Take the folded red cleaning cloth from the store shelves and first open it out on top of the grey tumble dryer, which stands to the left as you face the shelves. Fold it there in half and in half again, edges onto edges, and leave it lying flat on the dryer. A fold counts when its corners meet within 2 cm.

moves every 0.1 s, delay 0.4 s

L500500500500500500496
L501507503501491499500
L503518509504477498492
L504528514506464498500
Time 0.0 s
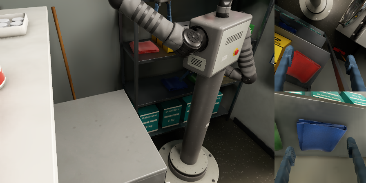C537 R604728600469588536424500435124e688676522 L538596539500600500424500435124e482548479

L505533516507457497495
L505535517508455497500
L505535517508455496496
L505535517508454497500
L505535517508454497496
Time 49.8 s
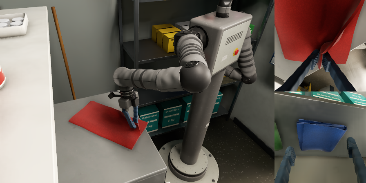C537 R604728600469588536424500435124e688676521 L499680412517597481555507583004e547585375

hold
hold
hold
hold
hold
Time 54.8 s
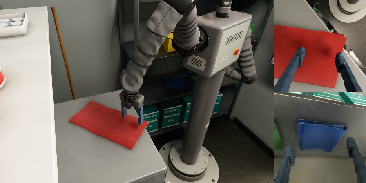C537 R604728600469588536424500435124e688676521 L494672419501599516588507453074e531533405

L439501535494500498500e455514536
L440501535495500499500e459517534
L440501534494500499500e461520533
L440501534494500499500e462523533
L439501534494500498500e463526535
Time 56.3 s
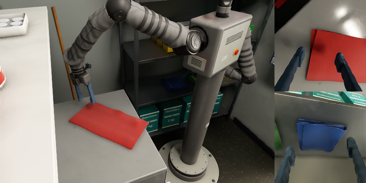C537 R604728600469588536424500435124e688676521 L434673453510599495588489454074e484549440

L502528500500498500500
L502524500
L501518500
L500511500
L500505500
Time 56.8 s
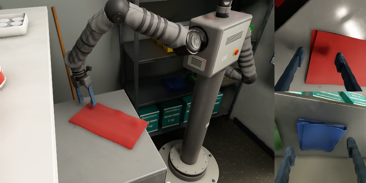C537 R604728600469588536424500435124e688676521 L434678453510599495589489455074e483552440

L500504500500500500487
hold
hold
hold
L503503498500500499490
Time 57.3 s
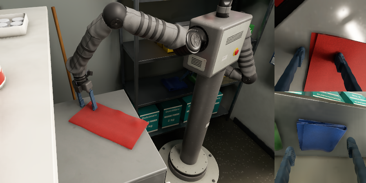C537 R604728600469588536424500435124e688676521 L434684453509599495589490456074e481556440

L505503497500500498490
L508502496499500498490
L510502495498500496490
L512503494498500496490
L513503493498500496500
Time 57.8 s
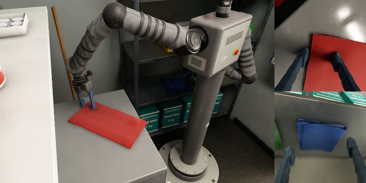C537 R604728600469588536424500435124e688676521 L434684453509599495589490456052e480557440

L514503492
L513502493499500498490
L513502493499500499490
L510503495499500499490
hold
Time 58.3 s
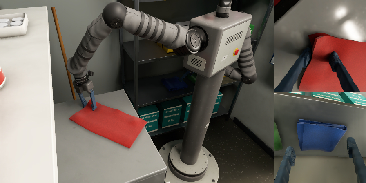C537 R604728600469588536424500435124e688676521 L437684452512599494589487456042e481556440

L502502499500500500490
L501502499500500500490
L500501499500500500490
L500502499500500500490
L500502500500500500492
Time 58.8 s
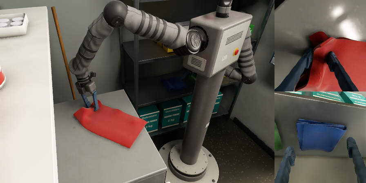C537 R604728600469588536424500435124e688676522 L441684450514599493588484456032e482555440

L500502500500500500493
L500501500
hold
hold
hold
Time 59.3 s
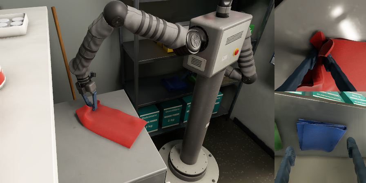C537 R604728600469588536424500435124e688676521 L441685450514599493588484456009e482555440

hold
L490497503502501503500e500499501
L479494506503502505500
L467493510504503506500
L460495512504503506500
L456496513503503506500
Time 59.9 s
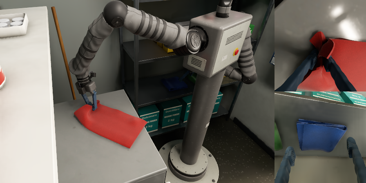C537 R604728600469588536424500435124e688676521 L441685450514599493588484456008e481555440

L455497514503503506500
L455498514503504506500
L457498513503503506500
L469499509502502505500
hold
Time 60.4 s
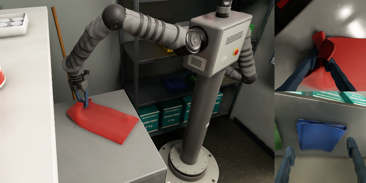C537 R604728600469588536424500435124e688676521 L427682454507600497587493452008e480558440

L494500502501501502500
hold
hold
hold
hold
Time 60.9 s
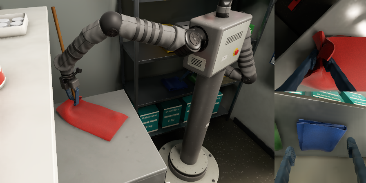C537 R604728600469588536424500435124e688676521 L414682458501600499586499449008e477565442

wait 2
L510485495501500501500
L521470489501499502500e520465486
L533463483502499503500e529452480
L541466479502498503500e535451478
L547473476502498503500
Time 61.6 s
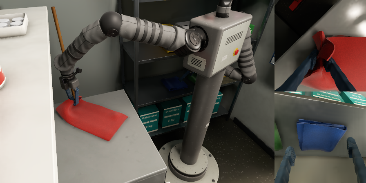C537 R604728600469588536424500435124e688676521 L414682458500600500586500449008e477565441

L550478474502498504500
L552483474502498504500
L553488473502498504500
L553492473502497503500
L554496473502497503500
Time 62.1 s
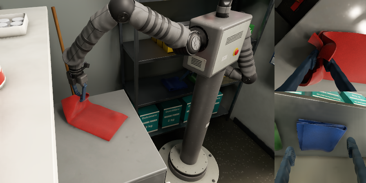C537 R604728600469588536424500435124e688676522 L428669451495600503587506450008e488548433

L553500474503497503500
L553504474503498504500
L552509474503498504500
L551515475502498504500
L547525477502498503500
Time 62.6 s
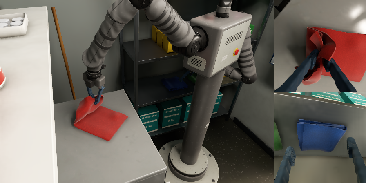C537 R604728600469588536424500435124e688676522 L449665440488599505588513454008e504534425

L540531480502498502500
L527525487
L514514493
L505505498
L501502499499500500500
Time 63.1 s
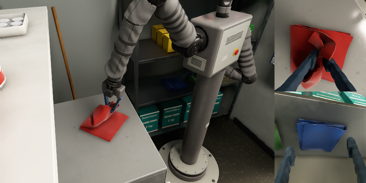C537 R604728600469588536424500435124e688676522 L470671430482598509588520457008e515530418

hold
L500500500
hold
hold
hold
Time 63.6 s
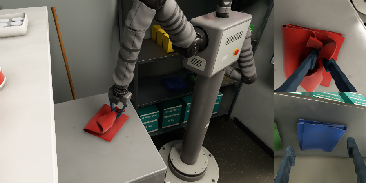C537 R604728600469588536424500435124e688676521 L475676427482598509588521457008e514533417

L496499502500502501500
L492498504499505501500
L489498505499508501500
L488498505498508501500
L491498504499506501500
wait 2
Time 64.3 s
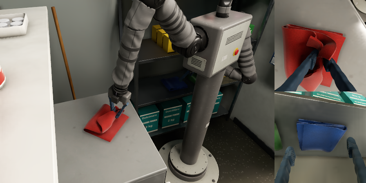C537 R604728600469588536424500435124e688676521 L474675428481598509587521455008e513533418

L499500501500501500500
hold
hold
hold
hold
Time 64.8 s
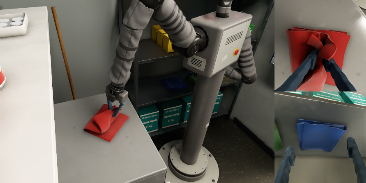C537 R604728600469588536424500435124e688676521 L471675429481598509583521449008e512533418

L498488501499498498500
L495475503499497496500e516487502
L491464505498496495500
L488461507499496495500
L485462509
L482464510500499498500
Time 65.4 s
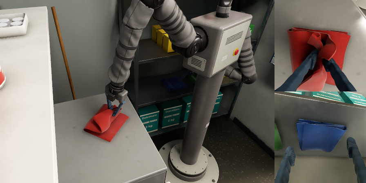C537 R604728600469588536424500435124e688676521 L471673429482598508584519449008e513532418

L477470512
L473477514
L470486516
L470494516
L478499512
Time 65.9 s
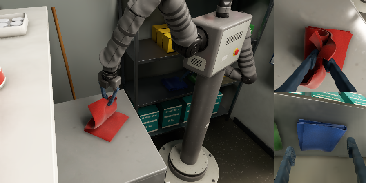C537 R604728600469588536424500435124e688676521 L465658432487599506587514452008e521526420

hold
hold
hold
hold
hold
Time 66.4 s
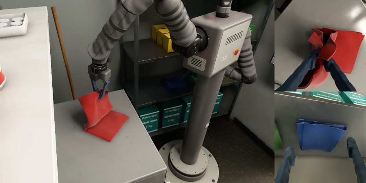C537 R604728600469588536424500435124e688676521 L454653438488599506587514452008e517527422

hold
hold
hold
hold
hold
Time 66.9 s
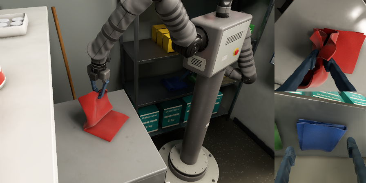C537 R604728600469588536424500435124e688676521 L454653438487599506587514452008e517527422

hold
hold
hold
L493489501499500497500
L485479503497500495500
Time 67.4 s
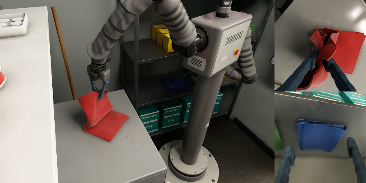C537 R604728600469588536424500435124e688676521 L454653438487599506587514452008e517527422

L476475507496500493500e489507501
L470480510496500492500e481515498
L466491512497500492500e470521501
L464502513497500493500e463523510
L467514514497500495500e462524513
L470523514e465525512
L473529513e468526510
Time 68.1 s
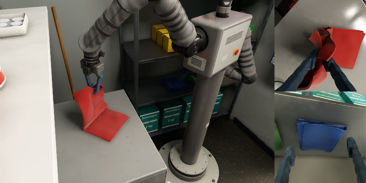C537 R604728600469588536424500435124e688676521 L447647440494600503587507452008e514529422

L476530512
L483523508
hold
hold
hold
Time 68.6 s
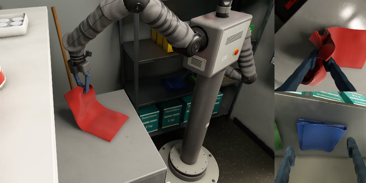C537 R604728600469588536424500435124e688676521 L434652445501600500588499452008e499539426

hold
hold
hold
hold
hold
hold
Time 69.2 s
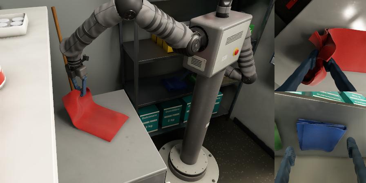C537 R604728600469588536424500435124e688676521 L430658447500600500588500452008e494544427

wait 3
L513502492501500501500
L525504483501501503500
L536506475502501504500
L539508473502501504500
L539511475502501503500
L538513477502501503500
L537516480502500504500
L535519483502500504500
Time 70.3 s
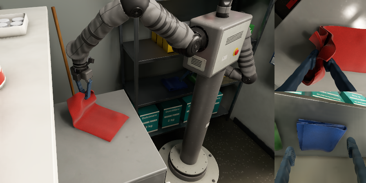C537 R604728600469588536424500435124e688676522 L438659442497600501587503451008e499541423

L532520487502499504500
L528521491502499504500e507497497
L525520493502498504500e503498499
L524520495502499504500e500499501
L522518496502499503500e498500502
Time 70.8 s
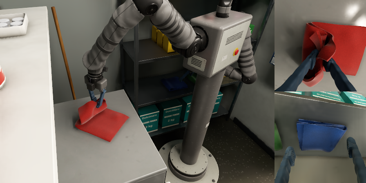C537 R604728600469588536424500435124e688676522 L453665433491600504586510451008e510537416

L520516498502499503500e496500504
L518514499502498502500e495500506
L517513499502498502500
L512509499
hold
